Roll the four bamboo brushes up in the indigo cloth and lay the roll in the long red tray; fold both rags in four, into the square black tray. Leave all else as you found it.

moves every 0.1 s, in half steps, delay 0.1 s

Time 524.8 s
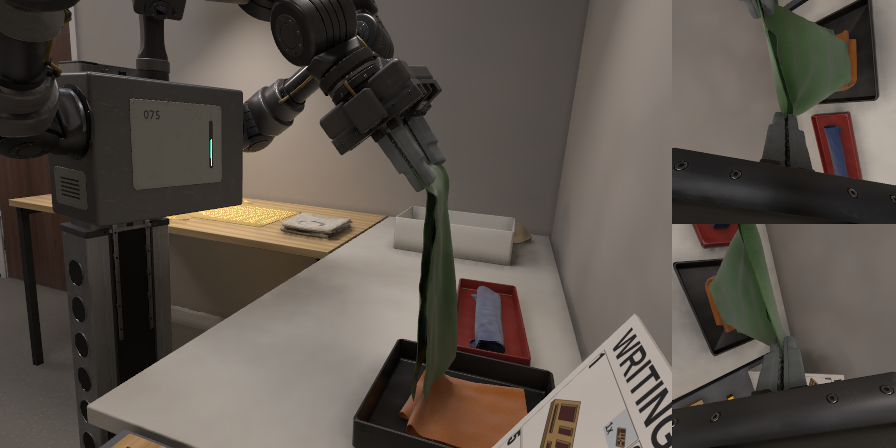C512 R523514381563577488572437471002e419458375 L532511411548576456456564563002e508452501

R480504509 L482504510501500503500
R486504508 L489504507
R492506505 L493508503
R497510501 L496510502
R500514500 L499512502
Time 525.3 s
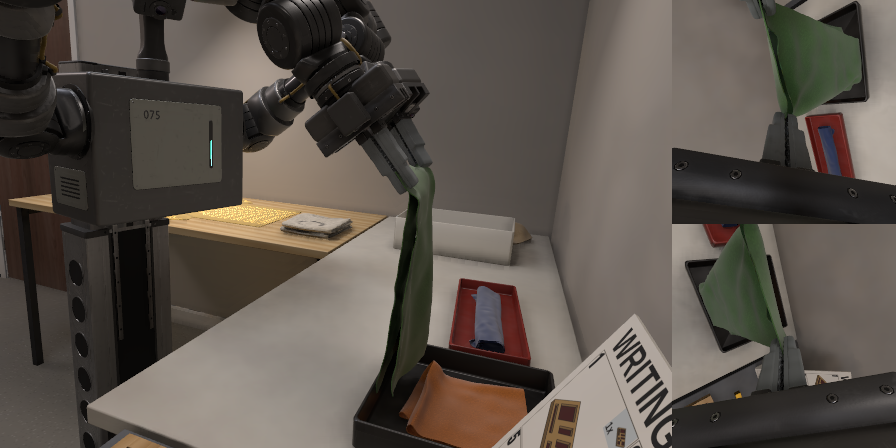C512 R520516383562578489572438471002e418458374 L529512412547577456455564563002e508452501

R500516500 L499514502
R500516500 L499516502
R498514499 L499516502
R498512499 L500514500
R498510499 L500512500
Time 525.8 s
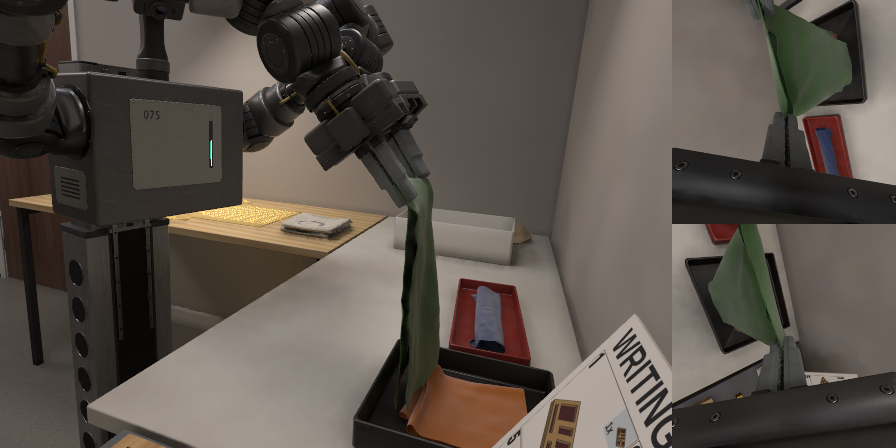C512 R520520383562578489572438471002e418460372 L528516412547577456455564563002e509455501

R503506499 L504510500
R508504498 L508506498
R515502495 L516504496499500497500
R521502492499500497500 L522504495
R525502489 L526504492499500497500
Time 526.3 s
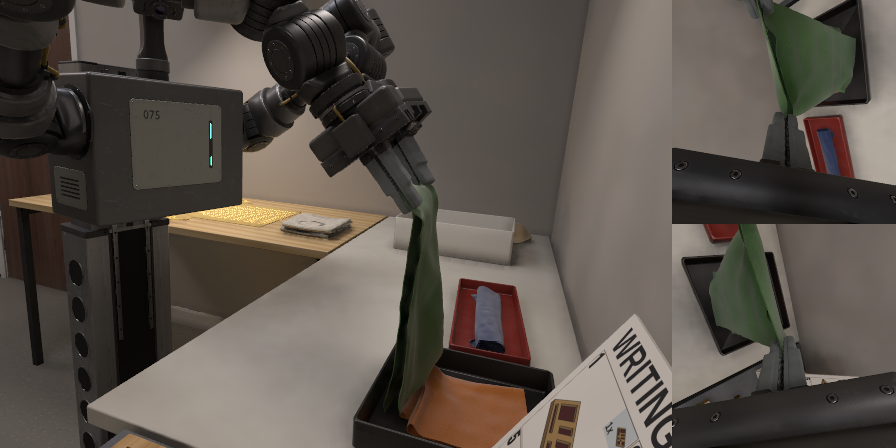C512 R523521382563577489572437471002e420462373 L531518411548576456456564563002e510456501

R528504489499500497500 L528504489
R529502487498500496500 L528504489499500497500e499504495
R529500487498500496500 L527504490498500496500
R526500488 L524506491498500496500
R526504488499502497500e516504512 L522510490498498496500
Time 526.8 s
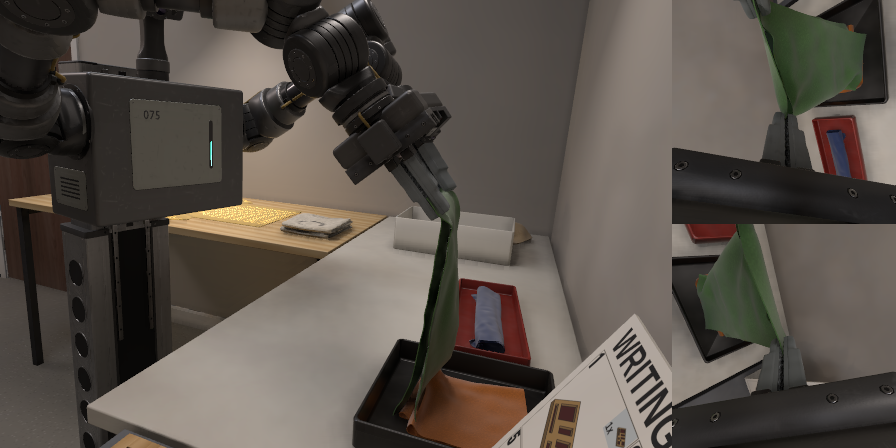C512 R530522379564576488571435472002e425464375 L538520408549574455457566562002e511459499

R529508487498502496500 L522514490
R530508485499500495500 L521516492500500496500
R529510487498500496500 L520518491499500495500
R529510487498500496500 L520518491
R528510489498500496500 L520520491499500497500
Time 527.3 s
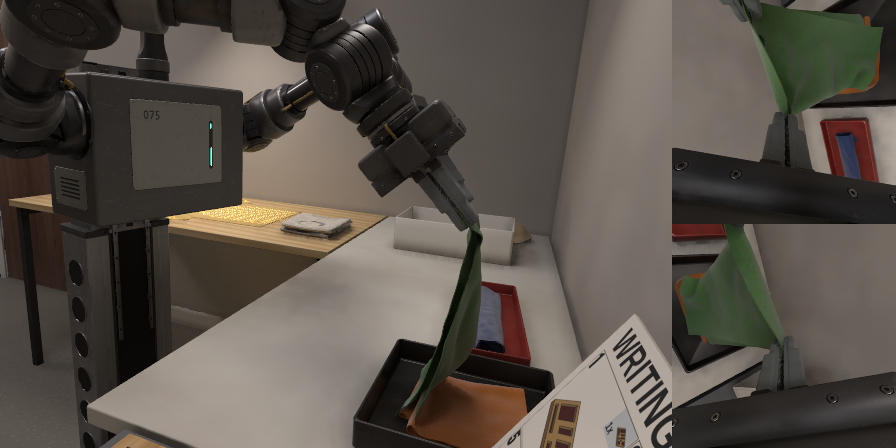C512 R538524375567573487568433472002e430468378 L544524405552572455459568561002e512463497

R528510489499500495500 L521520492498500496500
R527512490 L521520492499500495500
R525512489498500496500 L519520492499500495500
R524510491496500495500 L517520491
R524512491499500495500 L519518492498500496500
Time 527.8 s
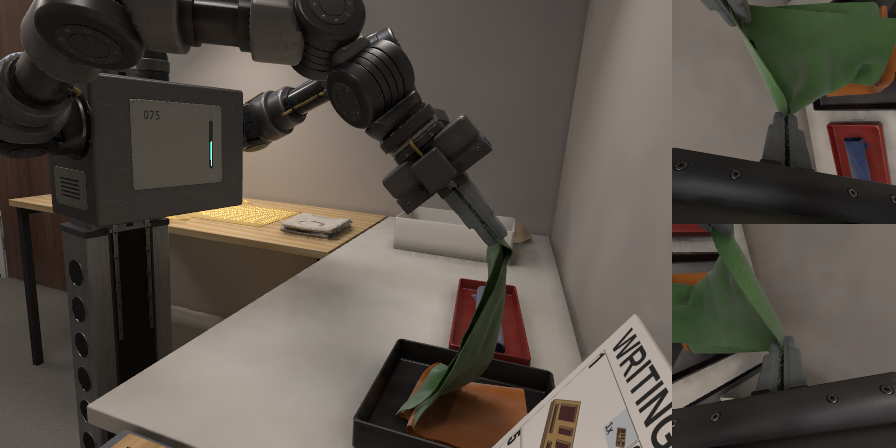C512 R545527373569571486566430474002e435472380 L549529403555570453462570560002e513468495

R525512489499500495500 L519520492499500495500
R525516489497500493500 L519522492497500493500
R525518489497502493500 L519522492497500493500
R523516488497502493500 L517520491499500495500
R521514489 L516518493499500495500
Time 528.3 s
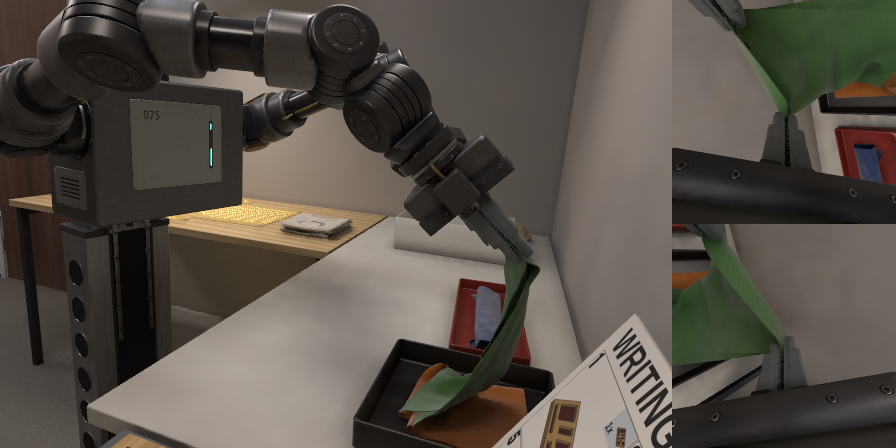C512 R552532370573567484563426475002e439478382 L554535400558566452465573559002e514473494

R518510490499500495500 L514516492
R514510492 L510514495499500497500
R510508495498500496500 L507510497499500497500
R505502496 L504504500
R501500498
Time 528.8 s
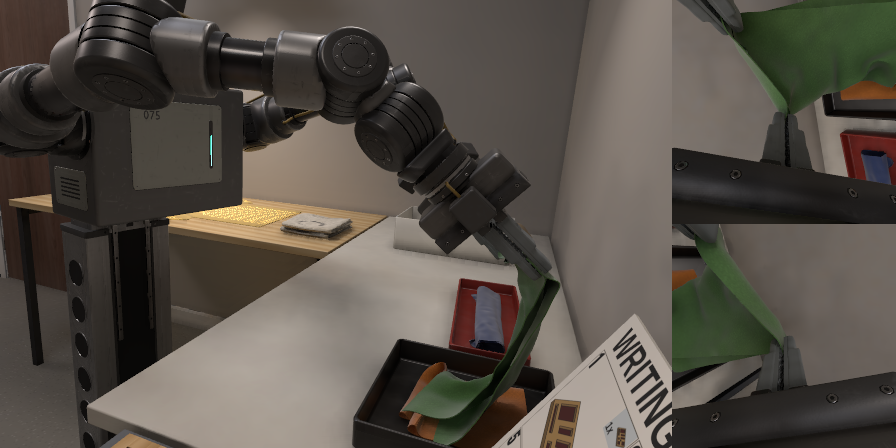C512 R556534368575565484560424476002e441482384 L557538399559564451467575558002e515476492

hold
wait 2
R497498501 L498500503
R491494504 L492494505
R481490508501500503500 L486488508502500501500
R473488510502500504500 L481482512502500504500
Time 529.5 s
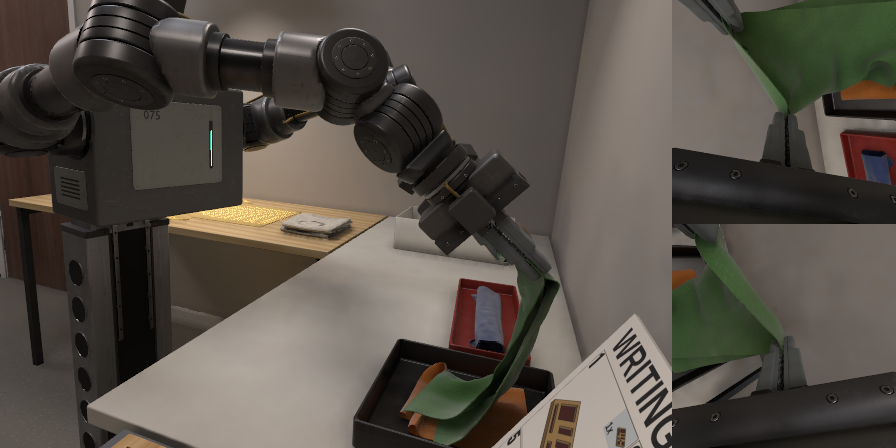C512 R555534369575565484561424476002e440481382 L556538399559564451467575558002e515475493

R467486513502500504500 L476480513501500505500e495474509
R464488513503500507500e475468487 L475480515503500507500
R461486514503500507500e477466488 L475478515504500505500
R461484514503500507500e476472486 L473478514503500507500
R460482516503500507500 L473476514503498507500
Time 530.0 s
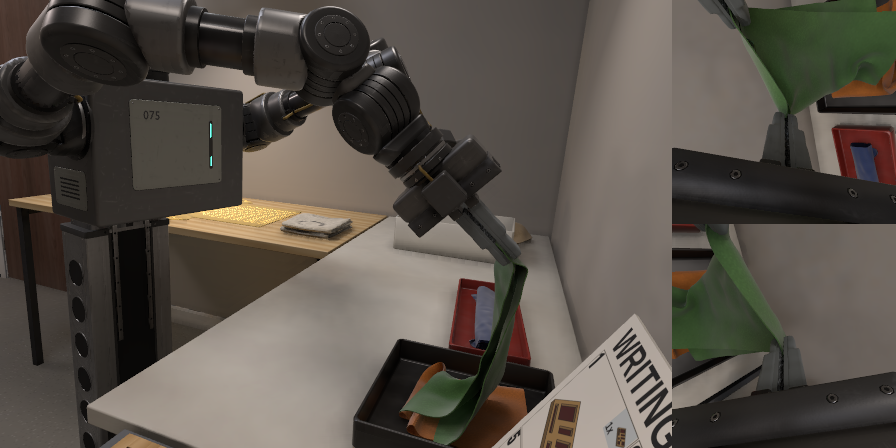C512 R546531372572568485564427474002e434474378 L550532403556567452464572559002e514468496

R460484516503500507500 L473476514503498507500
R461484514503500507500 L470478515503500507500
R466484514503500507500 L473478514
R466484514503500507500 L476478513504500505500
R468486514501500505500 L477480512503500507500
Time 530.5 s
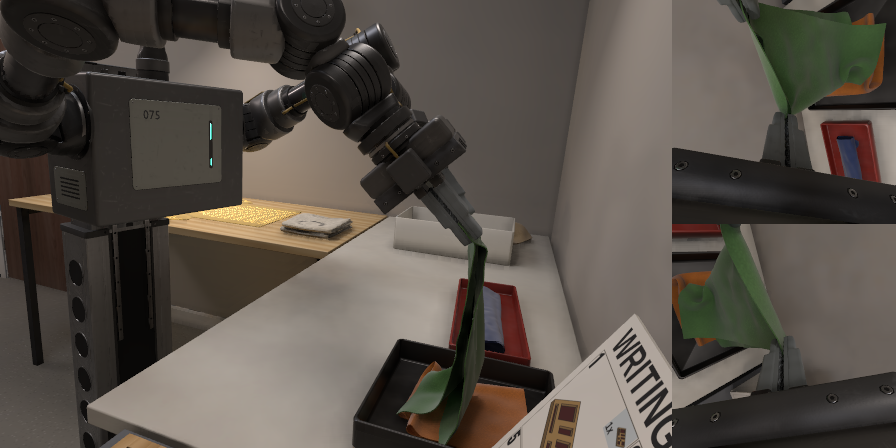C512 R537526376568572487567431472002e428468375 L542526406553571454460569561002e512463498

R467488513501500505500 L477482512503500507500
R467488513503500507500 L475484511
R469488512503500507500 L475482511502500504500
R469488512501500505500 L475482511503500507500
R472486511501500505500 L478482510
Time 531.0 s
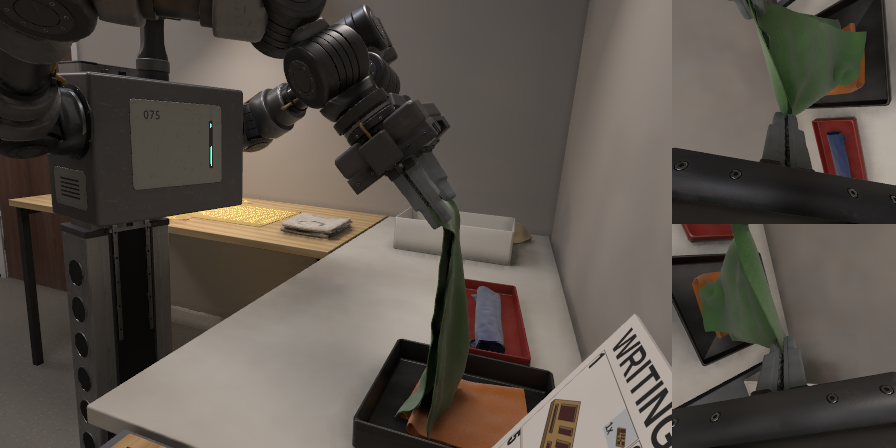C512 R528524379565575488571435471002e423464374 L536521409549575455457566562002e511459499

R476486509501500505500 L481482508502500504500
R481486508 L484482507
R487486506501500503500e491480506 L490480505501498503500
R492482505e495482509 L492480505
R492480505501500503500 L492478505502500501500
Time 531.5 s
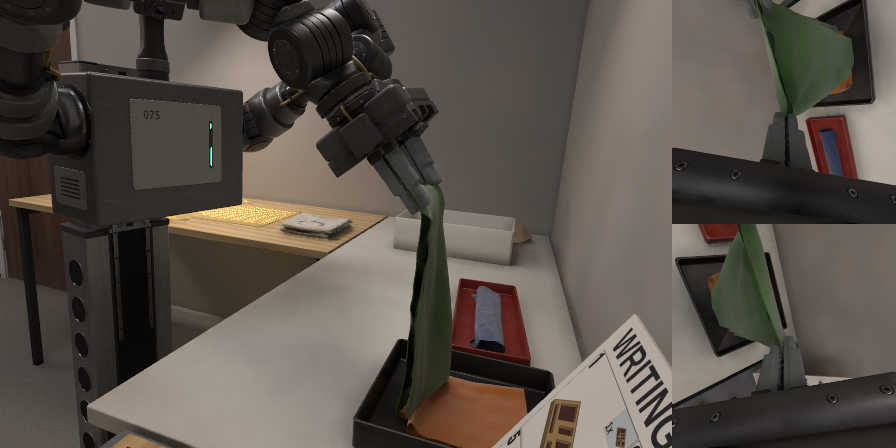C512 R524520381562577489572438471002e420460374 L532517410547577456455564563002e510456500

R493478503 L492476505502500501500
R493476503 L493476503
R495476501 L493478503
R495480501502500501500 L495480501
R496482502 L496480502
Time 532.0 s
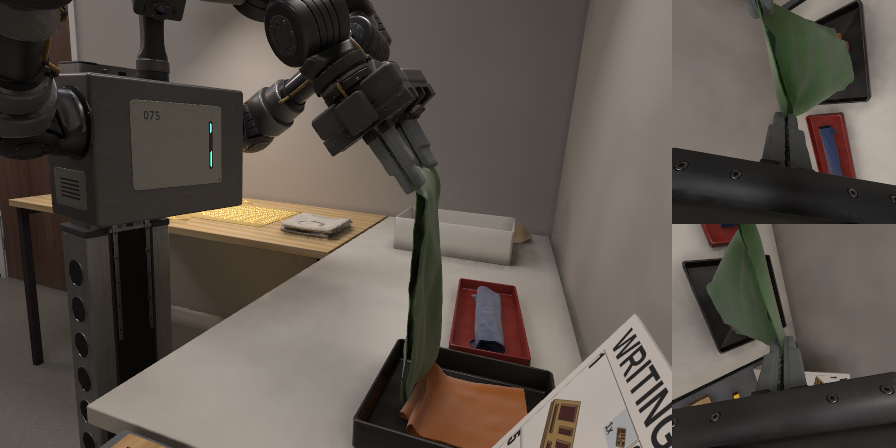C512 R522514382561578489573438470002e419457375 L530511411547577457454563563002e507452501

R497484501 L498484503
R497488501 L499486502501500503500
R497494501499500502500 L499492502
hold
hold
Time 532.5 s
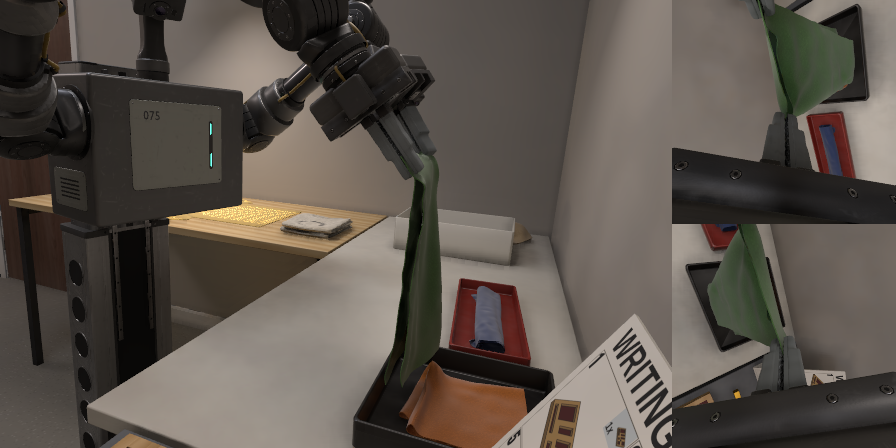C512 R521511382561579490574439470002e419456376 L530507412546578457454562563002e507451502

hold
R500500500
hold
hold
hold
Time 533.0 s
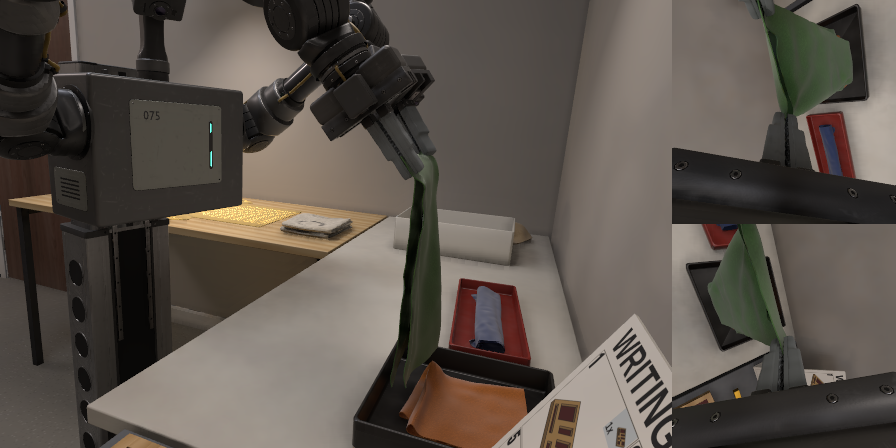C512 R521511382561579489574439470002e419456376 L530508412546578457454562563002e507451502

hold
hold
hold
hold
hold
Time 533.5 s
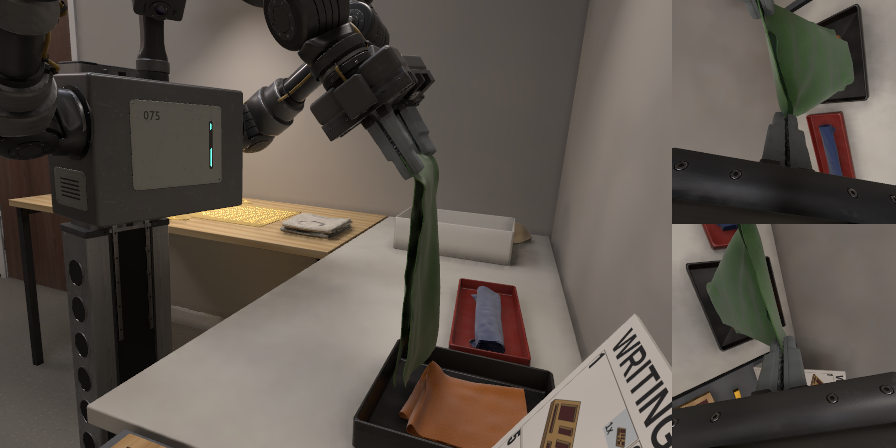C512 R521511382561579490574439470002e419456376 L530508412546578457454562563002e507451502

hold
hold
hold
hold
B497500500
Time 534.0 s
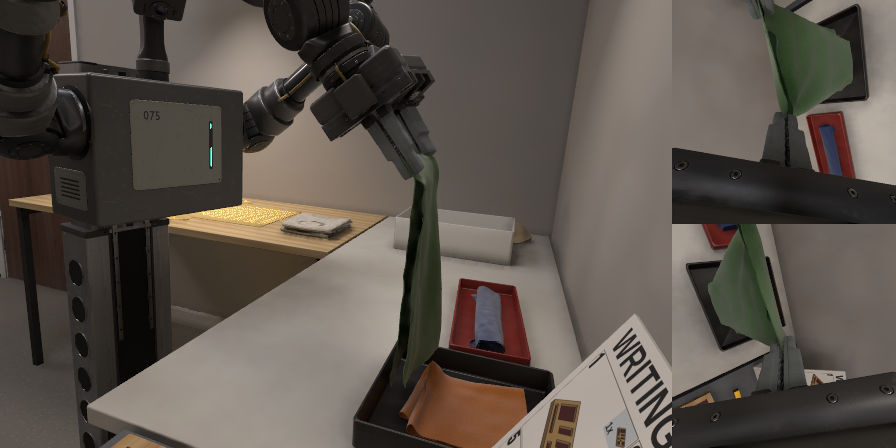C512 R521511382561579490574439470002e419456376 L530508412546578457454562563002e507451502

B487500500
B472500500
B459500500
L487490511499500497500 B449500500
B441500500
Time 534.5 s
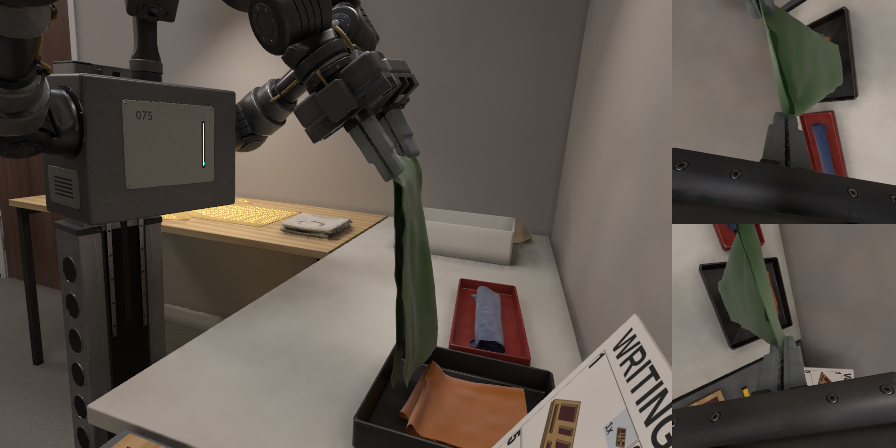C512 R511512389560579490574440470002e405456385 L520508418545578457454562563002e493451511

B439500500
B440500500
B447500500
B455500500
B468500500
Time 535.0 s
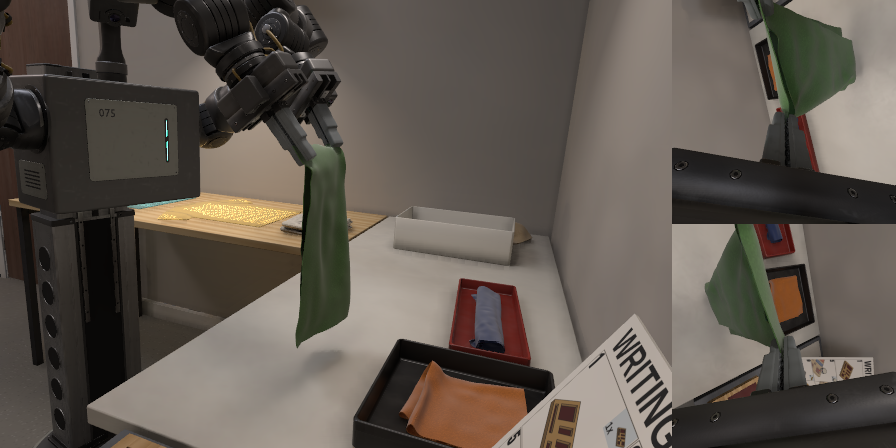C512 R485511407561579489573439470002e381456402 L493507437546578457454562563002e469451528

B482500500
hold
hold
hold
hold
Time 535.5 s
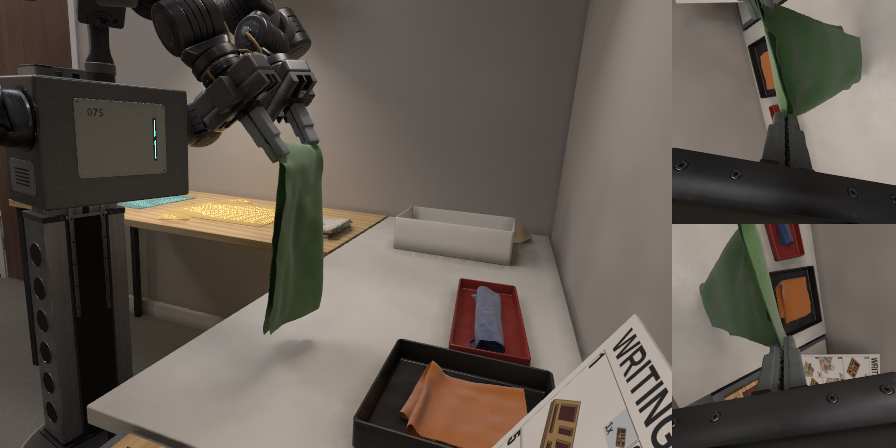C512 R480511411561579490574439470002e377456405 L489508440546578457454562563002e466451530

hold
hold
hold
hold
hold
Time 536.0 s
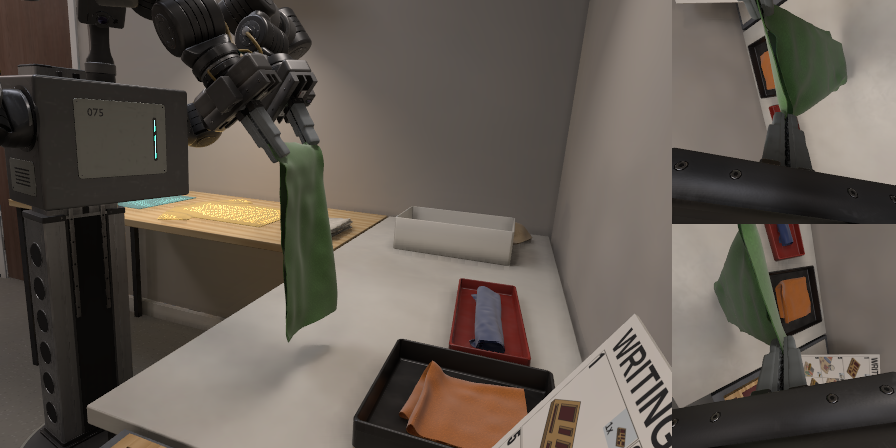C512 R480511411561579489574439470002e377456405 L488508440546578457454562563002e465451530

hold
hold
hold
hold
R500500500
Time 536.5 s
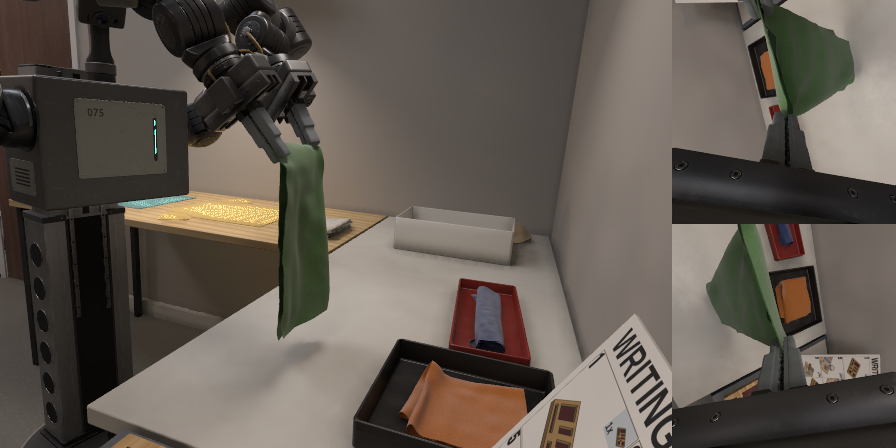C512 R480511411561579489574439470002e377456405 L488508440546578457454562563002e465451530

hold
hold
R487500506 L487500506
R475500511 L475502511
R464500513 L466500514e490482508
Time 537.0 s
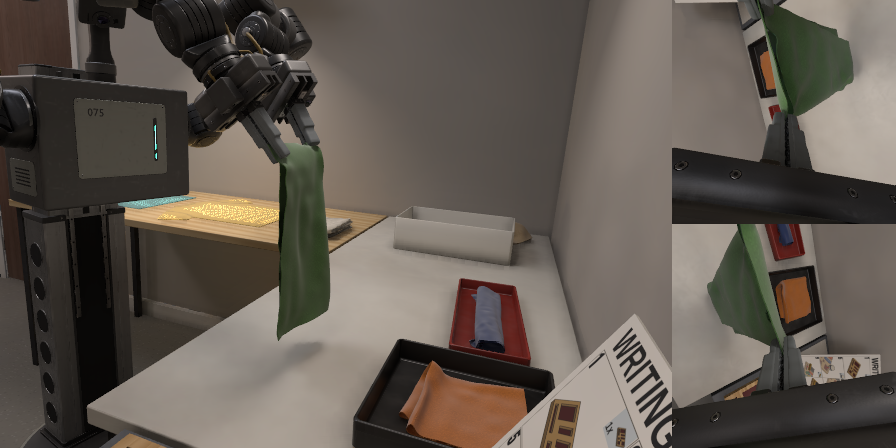C512 R478511412561579489574439470002e376455404 L486508441546578457454562563002e465450531

R458500515502500501500 L460500516501500503500e485474510
R454500519 L454502519e483474509
R451502519501500503500 L453506520e481474508
R450506521 L452506522502500501500e477472507
R449504523501500503500 L449506523e480476506
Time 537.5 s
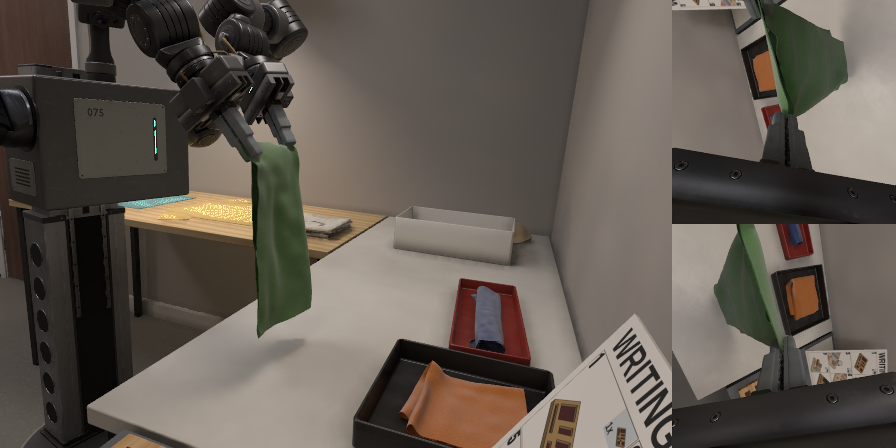C512 R467512416560579490574440470002e368454400 L476509445545578457453562563002e461444533

R445504521 L446504524e481480505
R444502523501500503500 L446502524501500503500e476474504
R444504523502500504500 L445504521502500504500e469470505
R447504522 L445504521e469474500
R450506521 L447506522e477482500
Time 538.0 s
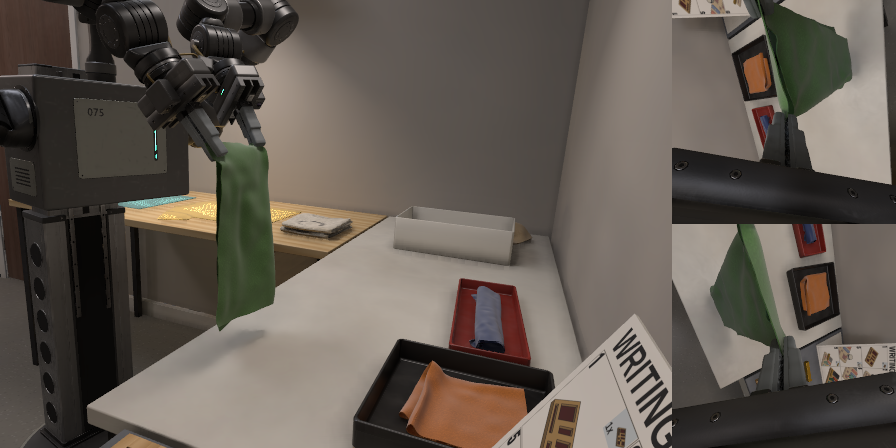C512 R453513422559580490575441469002e359452397 L462510451544579458453561564002e454437534

R453506520501500503500 L450506521502500504500e482486499
R454508519 L454508519
R456508518501500503500 L458508515
R462508517501500503500 L464508513502500501500
R466508514502500504500 L467508513501500503500
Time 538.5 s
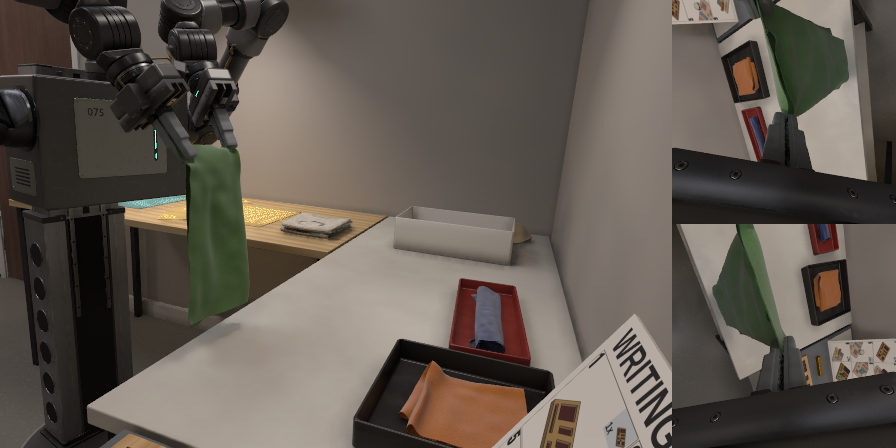C512 R441515427558581491576442469002e353450395 L449512456543580458452559564002e450434533

R471510513 L472510511501500503500
R473514514501500503500 L475514511501500503500
R476520513501500503500 L476520509502500504500
R478526510502500504500 L479526508
R480532509502500504500 L479532508502500504500
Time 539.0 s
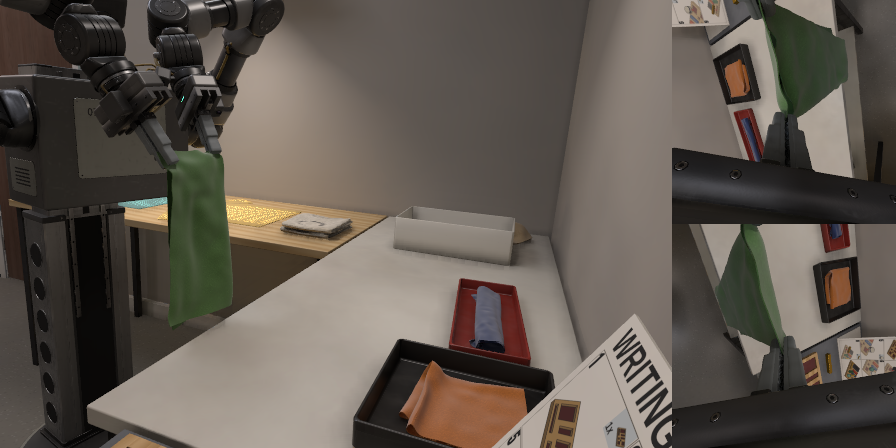C512 R433519431556582491577444468002e352451394 L442516459541582459450557565002e448435530

R483534509e504506498 L481534508
R487536506501500503500 L486536508501500503500
R491538504 L491536506
R496542502 L496542502e501516479
R500544500 L498548499
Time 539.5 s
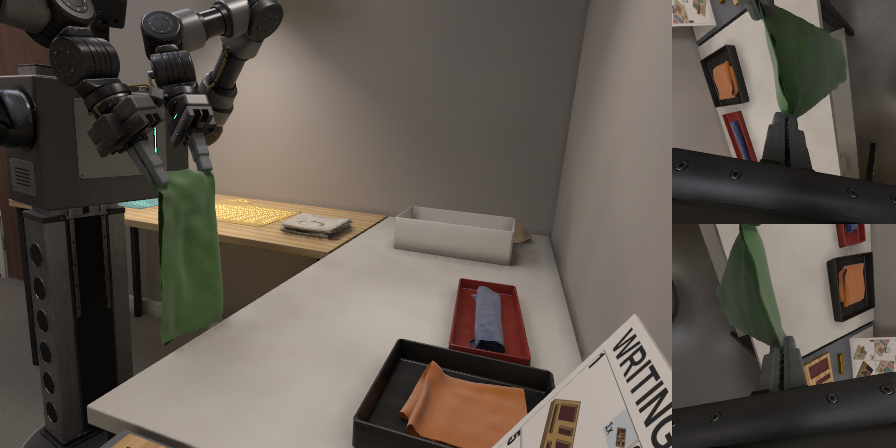C512 R430528432554584492578446468002e354455393 L438525460539583460449556565002e449439526

R501548498 L501550498
R500552500 L501554498
R500558500 L501558498
R498560499 L500562500
R499562497e524538491 L500562500
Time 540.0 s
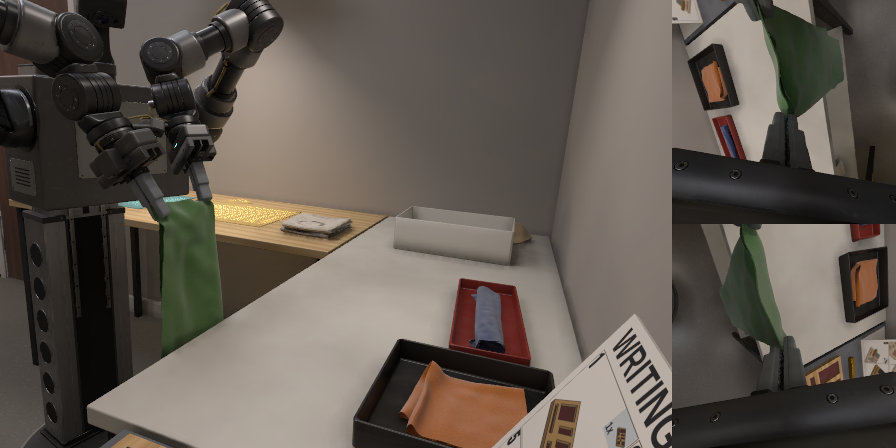C512 R430542432554584492578447468002e360464390 L438539460539583460449556565002e450448517

R501564498 L500562500
R502562501 L501562503
R502560501 L502560501e500540472
R500554500 L501554498e497534475
R498548499 L501546498e499532478
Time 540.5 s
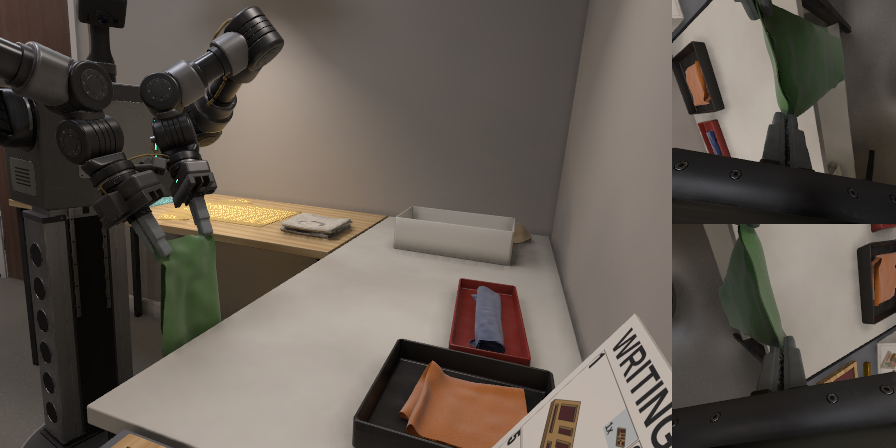C512 R430559432554584492578447468002e366476388 L439556460539583460449556565002e451458509

R497540501 L503538499e506534483
R499534502 L504534500e514540488
R504526500 L507526500e516532493
R511522497 L511522497e514526497
R518518494 L516520493
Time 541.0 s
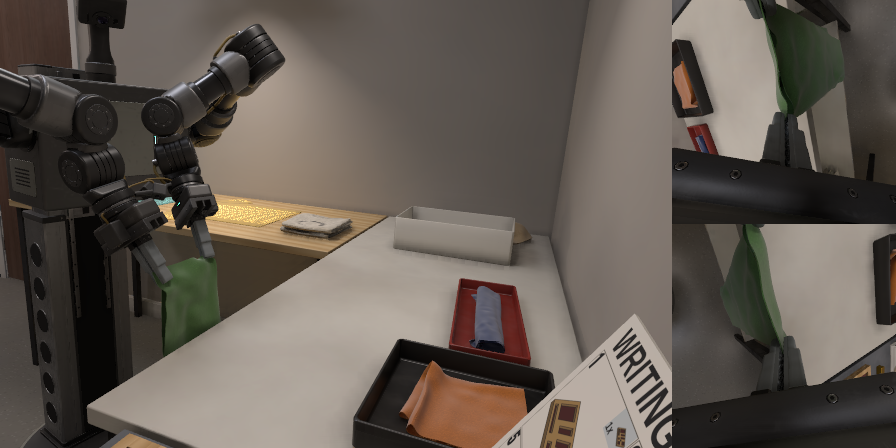C512 R431568431554584492578446468002e369484386 L440565459539583460449556565002e454467506

R523516493 L521520492
R530514490499500497500 L530520490498500499500
R533516487 L536518487499500497500
R537516485 L540516484
R537514485 L541512483
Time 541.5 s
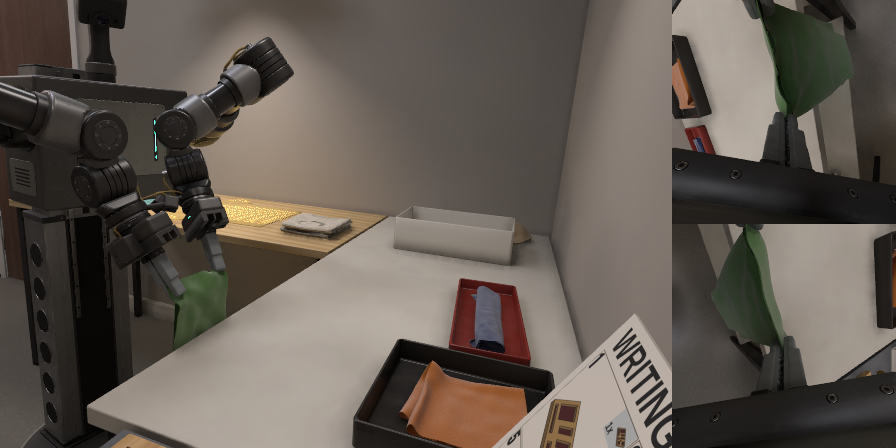C512 R438572429555583492578446468002e370490386 L447570456540582460450557565002e459473508

R539510482499500497500 L543512484498500499500
R541508483e506510501 L544508485
R541506483498500496500 L543506484499500497500
R540504484 L542502485499500497500
R537502485499500497500 L540502484
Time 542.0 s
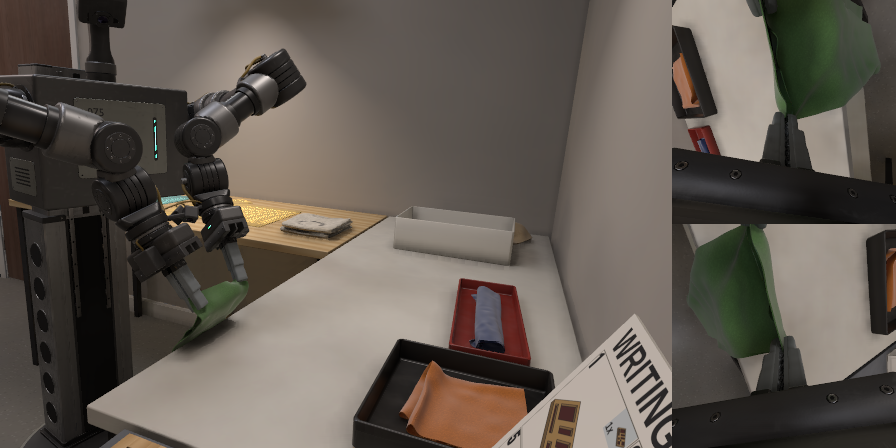C512 R448575424556582491577444469002e372493387 L459573452542581459450558565002e465477512

R537500485 L541500483497500498500e513504513
R538500483499500497500 L541500483498500496500
R541498483 L543500484
R544498482499500497500 L545500483499500497500
R545500480498500496500 L548500482
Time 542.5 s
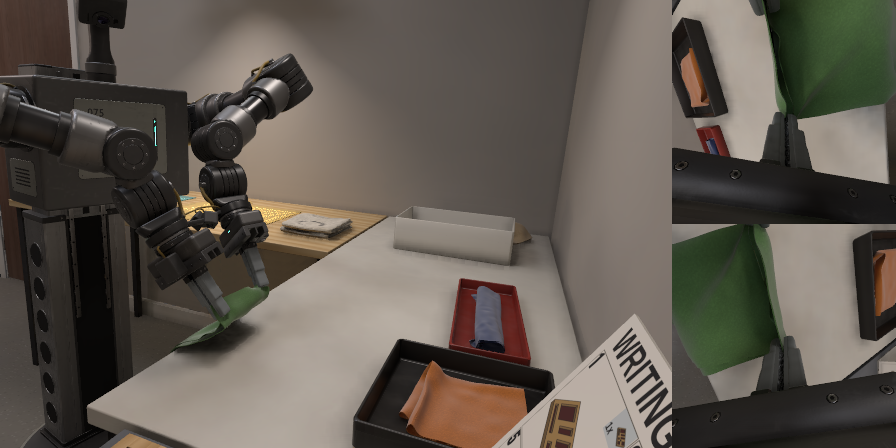C512 R459575420558581491576443469002e375495388 L470573447543580458452560564002e469478515

R546500481e519502511 L549500481499500497500
R545498480499500497500e521498512 L548500478498500496500
R543496479499500497500 L547500480
R542498481498500496500 L546500481
R544498482 L548500482499500497500
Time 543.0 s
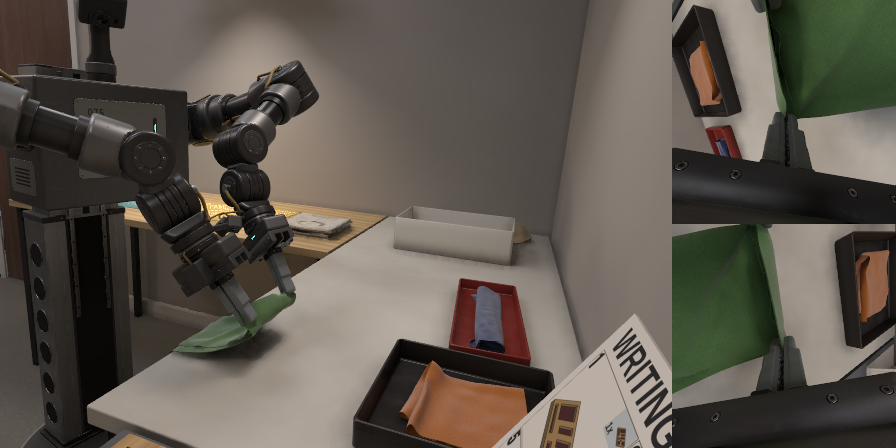C512 R471575414560580490575441470002e380496391 L482573442545579458453561564002e472482517

R544498482498500496500 L545500483498500496500e503506502
R541498483 L543500484498500496500
R538500483499500497500 L540498484
R538500483499500497500 L540498484499500497500e509518505
R538498483498502496500 L540498484498500496500e511526504
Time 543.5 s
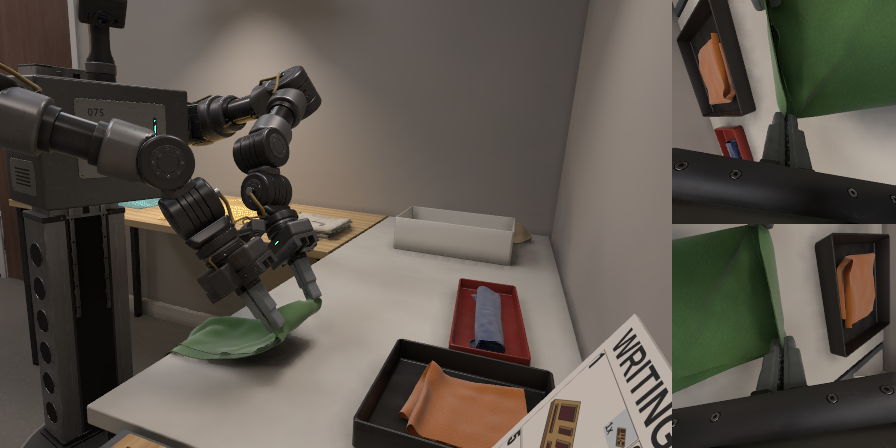C512 R482575410561578490573439470002e386498395 L494573437547577457455563563002e473485517

R538494483498500496500 L542496485e510522506
R538494483499500497500 L542494485498500496500
R538494483499500497500 L538494483
R538494483498500496500 L538494483500500496500
R538494483498500496500 L538492483499500497500
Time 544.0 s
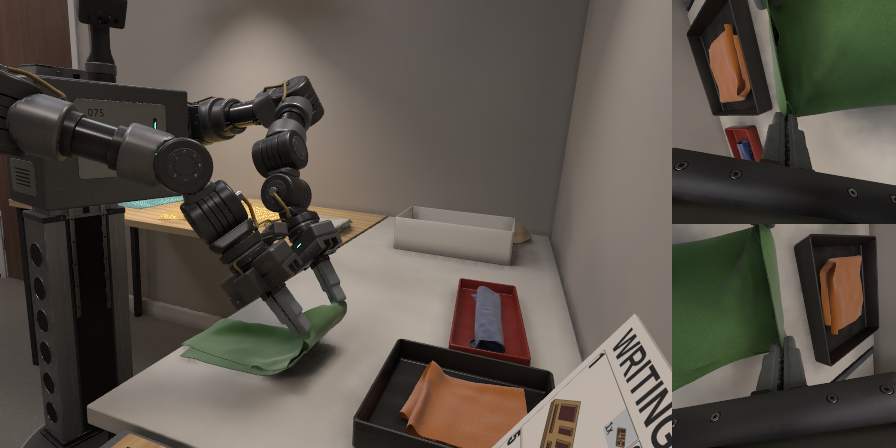C512 R492574405563576489571436471002e391500399 L505572433549575456456565562002e474489517

R537494485498500496500 L536492487498500496500
R536492487 L533492487498500496500
R533490487499502497500 L531494488
R529490487500502496500 L528492489499500497500
R525492489498500496500 L525492489499500497500e501516498
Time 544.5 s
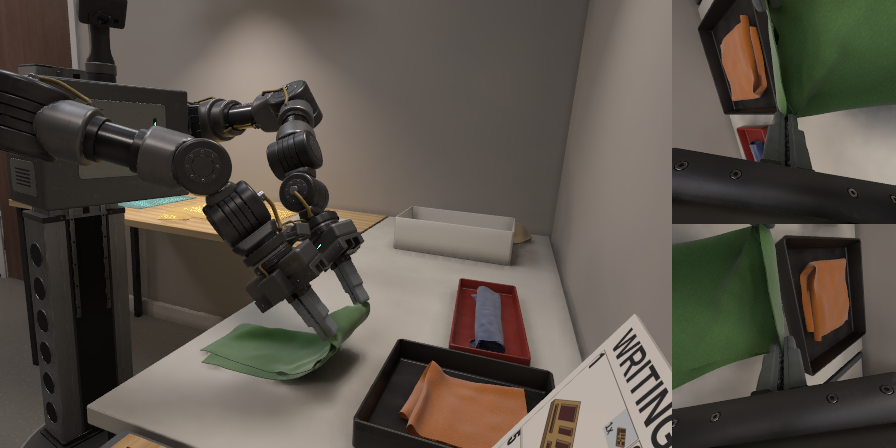C512 R502572402565575488570434471002e397502405 L514571429550574455458567562002e474492516

R521494492 L521494492
R518496494 L518496494499498497500
R508498498501500498500 L509498496
hold
hold
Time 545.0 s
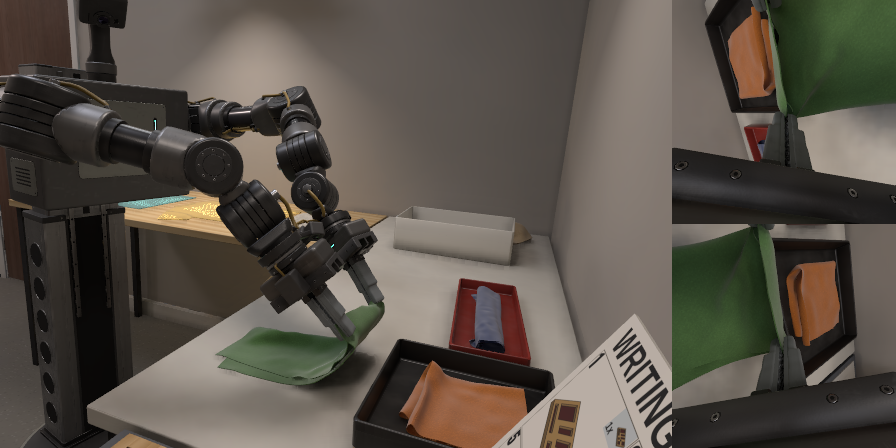C512 R506571400567574487569433472002e399503407 L518570427552572455459568561002e473494515

hold
R500500500
hold
R496498502 L496496502
R490496505 L490492505
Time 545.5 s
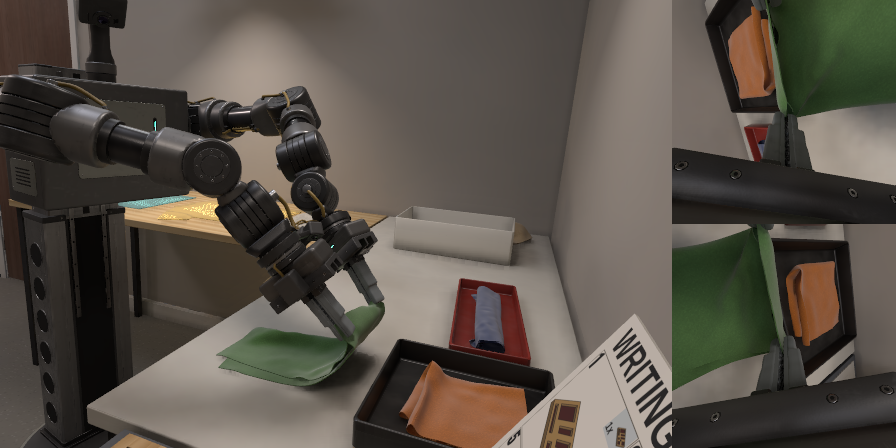C512 R506571400567573488569433472002e399503407 L518570427552572455459568561002e474494515

R482492510e489484487 L482490510
R477490512 L478490513
R475488511 L476490516
R473490514 L476492516
R471492513 L475492515
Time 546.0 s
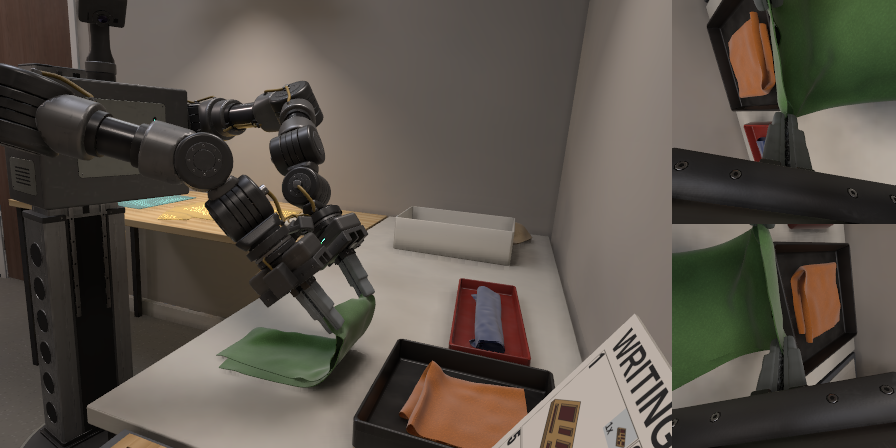C512 R501569403567573487568433472002e394499402 L513567430552572455459568561002e475490518

R469496512 L472494516
R469498512 L468496518
R470500515 L468500518
R470502515 L469502516
R467504515 L469502516
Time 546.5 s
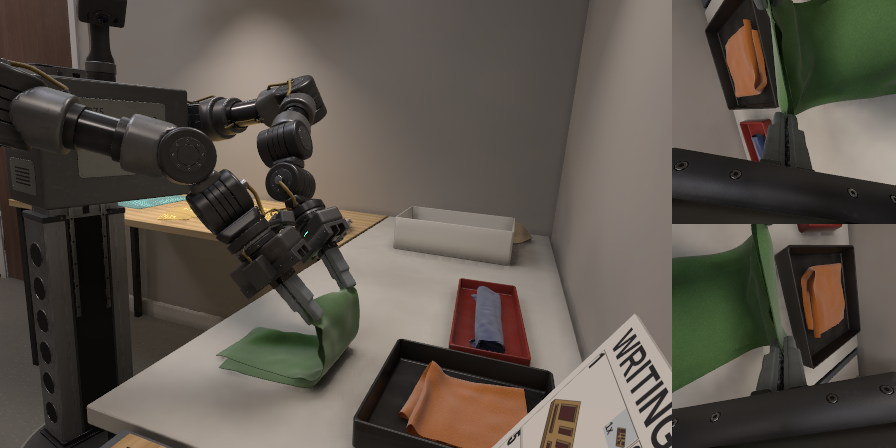C512 R493568407567573488568433472002e389498397 L505566434552572455459568561002e477487521

R466506514 L466504517e498488503
R466508517e484494488 L466504517
R465508519 L466506517
R465508519 L468508518
R466510517 L469510516
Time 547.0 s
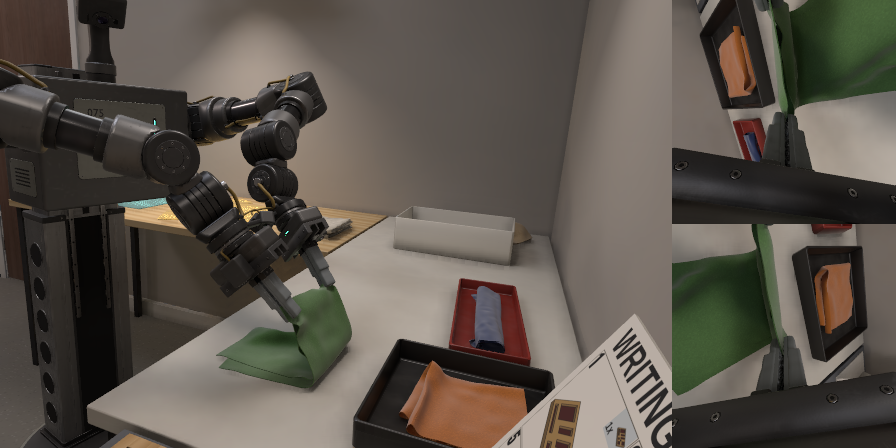C512 R484570411567573488568433472002e384497394 L496567439552572455459568561002e477485521

R466512517 L469512516
R467514515499500502500 L467512515501500503500
R468518514 L469514516
R470520515501500503500 L470516515501500503500
R472522516502500504500 L471518513e494500491
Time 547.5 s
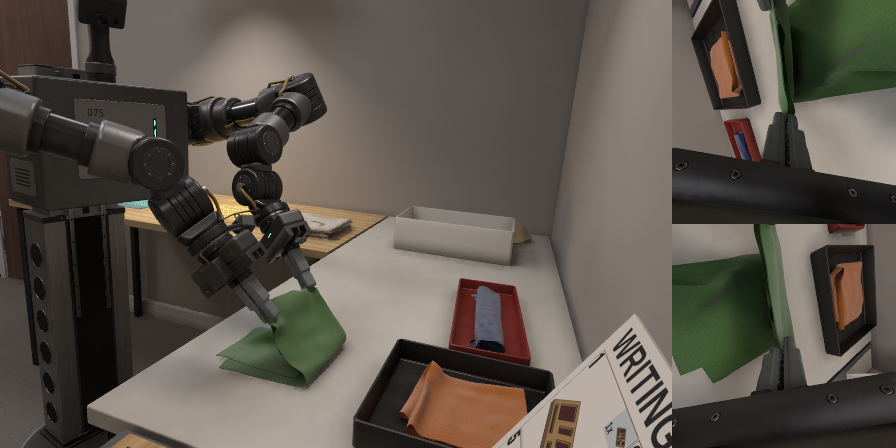C512 R476574415566574487569433472002e381499391 L488571443551573455458567561002e477487521

R473520514 L474516512503500502500e494500491
R474520512501500503500 L473516514502500504500e497506493
R476520513501500503500 L475518515e499508497
R478520513501500505500 L477518514502500504500
R478520513501500505500 L480518514502500504500
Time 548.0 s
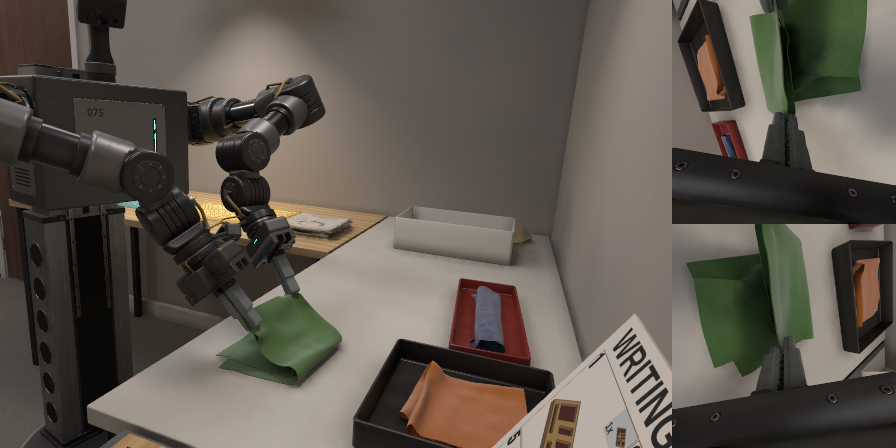C512 R469579419564576488571435471002e379501390 L481575446549575455457565562002e476488519

R479520511501500505500 L479518511502500504500
R479522511501500505500e502504501 L479518511501500505500
R480518509503500507500e502500501 L481516512503500507500
R483516509e501502498 L484516511
R486514508502500504500 L486514508502500504500
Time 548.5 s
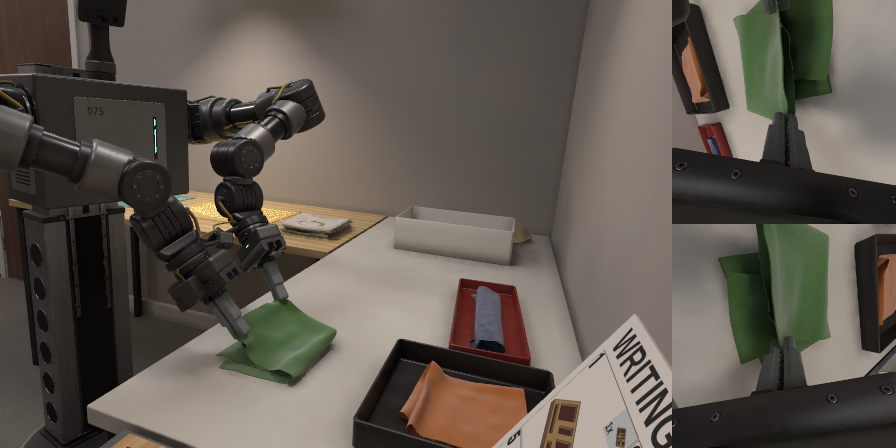C512 R464584422560579490574440470002e379502390 L475580449546578457454562564002e476490519

R491506504 L492506505
R493504503 L495504504
hold
hold
hold
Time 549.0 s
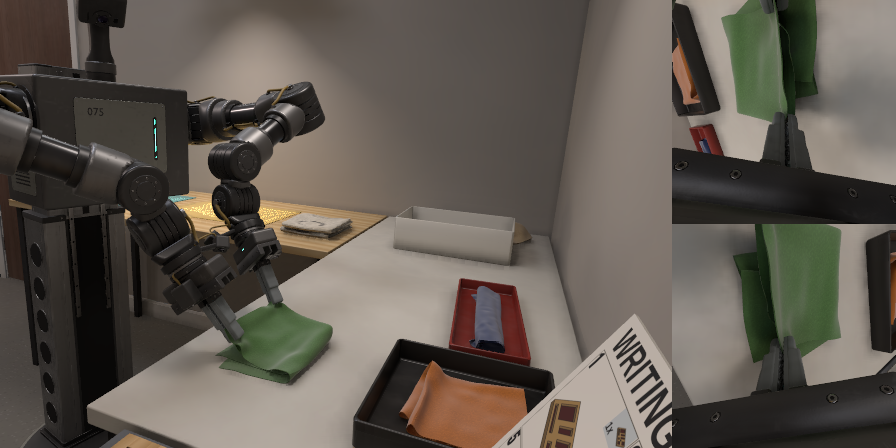C512 R462586423560580490575441469002e379503390 L474582450545579457453561564002e476491519

R497504501502502513500 L500502500498498503500
R495510501502504524500 L497506501496498507500
R493514503502506532500 L496510502495496509500
R492516505503506534500 L493512503495496509500
R491516504504504535500 L492510502495498509500
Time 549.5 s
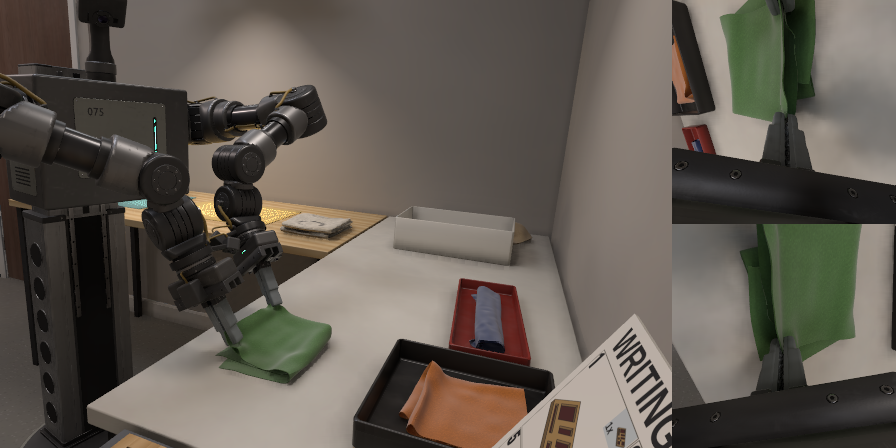C512 R461589423542590491584457466002e387500396 L473583450541580456448560561002e478493521

R487516502503504537500 L492508502494498510500
R489514503503504534500 L495508501495498509500
R492512505504502533514 L496506502
R493510503507500530506 L499502502499500502500
R495506501510500530511
